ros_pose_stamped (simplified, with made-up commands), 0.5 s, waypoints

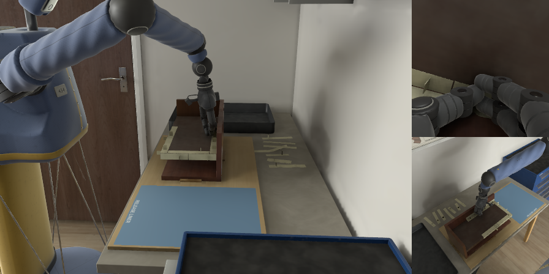R 736 -8 147, 12 9 -99, -29 96 6, 0, tips 0 -7 175, 15 2 176, -15 5 177. Base. Camera 815 -1462 649, -6 94 -34, 100 7 0
pose: {position: {x: 0.7360, y: -0.0080, z: 0.1466}, orientation: {x: -0.143, y: 0.987, z: 0.037, w: 0.066}}
gripper: {position: 0.0000}
thumb: {thumb_x: 0.0000, thumb_y: -0.0066, thumb_z: 0.1747}
index: {index_x: 0.0152, index_y: 0.0018, index_z: 0.1764}
middle: {middle_x: -0.0152, middle_y: 0.0046, middle_z: 0.1768}
base: {forward: 0.0000, left: 0.0000, turn_left: 0.000}

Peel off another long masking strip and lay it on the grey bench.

pose: {position: {x: 0.7098, y: 0.0070, z: 0.1494}, orientation: {x: -0.142, y: 0.987, z: 0.038, w: 0.067}}
thumb: {thumb_x: 0.0000, thumb_y: 0.0047, thumb_z: 0.1695}
index: {index_x: 0.0152, index_y: -0.0071, index_z: 0.1725}
middle: {middle_x: -0.0152, middle_y: -0.0055, middle_z: 0.1725}
